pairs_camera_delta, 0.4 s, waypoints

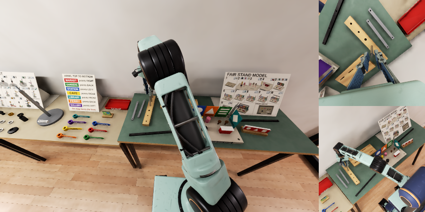R -73 -96 734, 0 70 71, -83 -40 39, 21. Base. Camera 618, 0 -70 -72

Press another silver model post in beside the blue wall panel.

position x=+0 y=-1 z=+0 rotation rx=-0.2 ry=-0.7 rz=-0.4 grip=-21
